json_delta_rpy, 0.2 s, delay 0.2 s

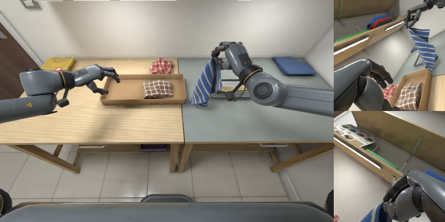R 588 -185 323, 77 28 -58, 54 20 82, 0, tips 18 45 121, 25 60 125, 6 60 126, -14 43 57. L 547 230 222, 32 -38 -87, -56 67 -50, 50, tips 16 -13 123, 27 -80 125, 6 -80 124, -13 -40 66. Base. Head 0 54. Camera 122 0 634, 58 0 -81, 0 -100 0

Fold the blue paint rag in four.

{"right": {"position": {"x": -1.9, "y": 5.5, "z": 9.5}, "rotation": {"roll": 0.2, "pitch": -0.7, "yaw": 0.0}}, "left": {"grip": 0.53}}
